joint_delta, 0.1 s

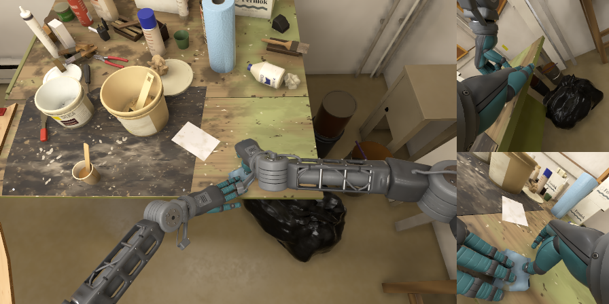R joints 73 5 -93 79 32 -63 73, 585 136 820, 12 5 -99, 96 27 13, 25, tips 17 18 125, 15 73 125, 6 43 74, -10 40 66. L joints 35 69 -60 108 100 -32 -55, 477 231 766, 18 -14 -97, -36 91 -20, 30, tips 56 -104 75, 27 -143 97, 2 -154 100, -17 -144 99. Torso joints 359. Base. Camera 233 201 1587, 46 -3 -89, -13 -99 -4

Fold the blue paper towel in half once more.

R500503498502491500504481t497519496i500499500m500500500r500500499 L516493478496443468548485t500500500i497508508m509530523r499497495 T499 B500500500
